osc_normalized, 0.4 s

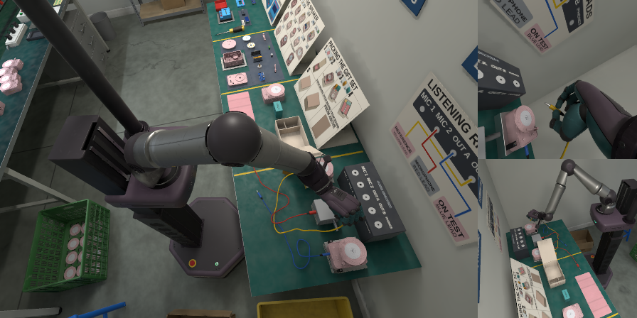R 646 -134 216, 20 -52 -83, 79 -42 45, 0, tips 19 36 107, 19 54 108, 7 45 65, -10 42 58, -22 42 52. Base. Camera 402 -338 997, -12 49 -87, 99 4 -11

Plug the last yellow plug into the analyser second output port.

[0.000, 0.000, 0.000, 0.000, 0.000, 0.000, 1.00, 0.005, 0.019, -0.014, 0.002, -0.017, -0.014, 0.000, 0.000, -0.012, 0.000, -0.001, -0.006, 0.000, 0.000, 0.000, 0.000, 0.000, 0.000]
